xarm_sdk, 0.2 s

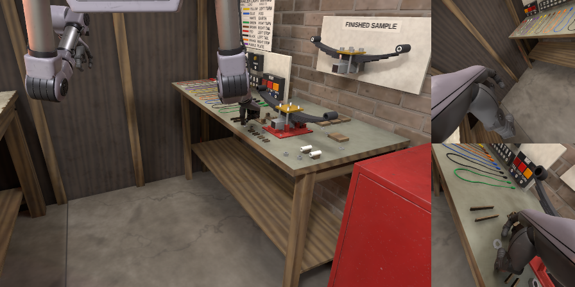R 459 -383 872, 0 0 -100, 81 -59 0, 13, tips 16 26 108, 23 66 110, 5 43 74, -11 40 66, -27 38 60. L 441 299 1143, 0 0 -100, -100 1 0, 38, tips 15 -10 115, 24 -82 117, 5 -43 74, -11 -40 66, -27 -38 59. Base. Camera -801 -149 1353, 91 -6 -41, -7 -100 -1
right.set_servo_cartesian([459.5, -382.7, 872.0, -179.8, 0.0, 54.0])
right.set_gripper_position(119)
right.move_thumb(15.7, 26.3, 108.4)
right.move_index(22.6, 66.2, 109.6)
right.move_middle(5.0, 43.5, 74.4)
right.move_ring(-11.3, 40.3, 66.4)
right.move_little(-27.0, 37.6, 59.6)
left.set_servo_cartesian([440.8, 299.5, 1143.3, -180.0, 0.0, -90.4])
left.set_gripper_position(335)
left.move_thumb(15.5, -10.0, 114.9)
left.move_index(24.0, -82.4, 116.7)
left.move_middle(5.0, -43.3, 73.9)
left.move_ring(-11.3, -40.1, 65.9)
left.move_little(-27.1, -37.9, 59.0)
base.move(0.0, 0.0, 0.0)

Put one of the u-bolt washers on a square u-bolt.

right.set_servo_cartesian([463.5, -384.0, 863.0, -179.7, 0.1, 54.0])
right.set_gripper_position(121)
right.move_index(22.7, 66.3, 109.7)
right.move_middle(5.0, 43.4, 73.8)
right.move_ring(-11.3, 40.3, 66.8)
right.move_little(-27.0, 37.6, 58.9)
left.set_servo_cartesian([441.0, 299.5, 1143.4, -179.9, 0.0, -90.4])
left.set_gripper_position(333)
left.move_thumb(15.5, -9.9, 114.9)
left.move_index(23.7, -82.4, 116.7)
left.move_middle(5.0, -43.1, 74.0)
left.move_ring(-11.4, -40.0, 65.9)
left.move_little(-27.4, -37.8, 58.8)
base.move(0.1, -0.1, 0.0)
